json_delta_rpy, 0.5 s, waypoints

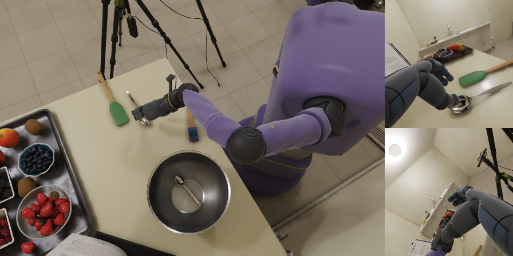R 404 -27 416, 27 96 4, 96 -27 -9, 83, tips 17 -11 104, 26 92 107, 7 92 107. L 661 324 82, 44 -7 -90, -61 -75 -24, 32, tips 17 -16 106, 26 -64 106, 7 -64 106. Camera 416 696 937, 6 -39 -92, -96 -28 5

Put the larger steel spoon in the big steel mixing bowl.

{"right": {"position": {"x": 0.2, "y": 0.0, "z": -0.1}}, "left": {"position": {"x": 14.9, "y": -2.0, "z": -57.4}, "rotation": {"roll": 2.4, "pitch": 21.0, "yaw": -4.3}, "grip": 0.40, "thumb": {"thumb_x": 0.1, "thumb_y": 0.4, "thumb_z": -0.5}, "index": {"index_x": 0.0, "index_y": -0.2, "index_z": -0.1}, "middle": {"middle_x": 0.0, "middle_y": -0.2, "middle_z": -0.1}}}
